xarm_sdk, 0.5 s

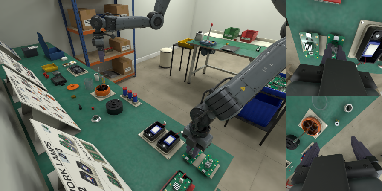R 530 -182 210, 0 0 -100, 0 -100 0, 94. L 177 485 32, 0 0 -100, 51 -86 0, 17. Base. Camera 440 815 575, -15 -81 -57, -98 18 0
right.set_servo_cartesian([530.3, -182.0, 210.0, -180.0, 0.0, 0.0])
right.set_gripper_position(850)
left.set_servo_cartesian([176.8, 484.6, 32.2, -179.9, -0.1, 30.5])
left.set_gripper_position(156)
base.move(0.0, 0.0, 0.0)

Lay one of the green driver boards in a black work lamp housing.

right.set_servo_cartesian([530.3, -181.8, 210.0, -180.0, 0.0, 0.0])
left.set_servo_cartesian([176.5, 485.2, 68.7, -179.9, -0.2, 30.5])
left.set_gripper_position(125)
